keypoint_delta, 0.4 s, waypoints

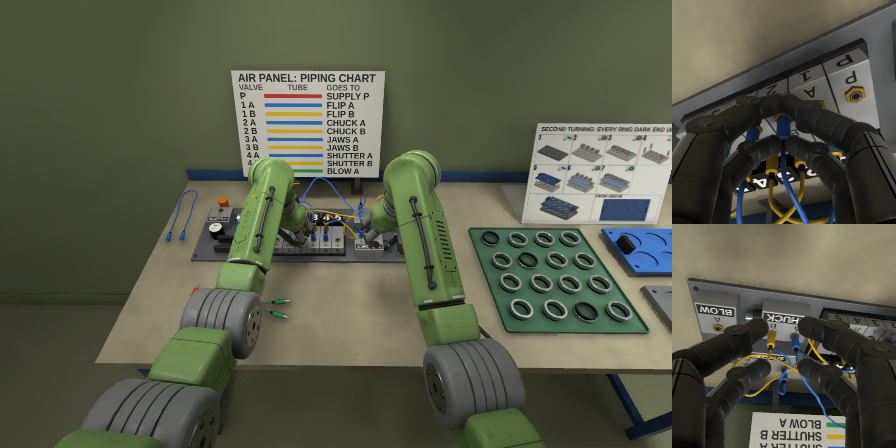R 109 569 517, -6 94 34, -98 0 -18, 21, tips 18 -19 147, 18 18 147, -18 18 147, -18 -19 147. L -106 660 595, 11 97 22, -89 0 46, 0, tips 18 3 146, 18 -6 146, -18 -8 145, -18 8 146. Base. Head 0 46. Camera 740, 0 72 70, 100 0 0

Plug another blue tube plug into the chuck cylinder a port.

R500501502504500500495500499t500500500i500500500m500500500r500500500 L501504501498502495498502495t500476485i500535476m500535478r500464477 B500500500
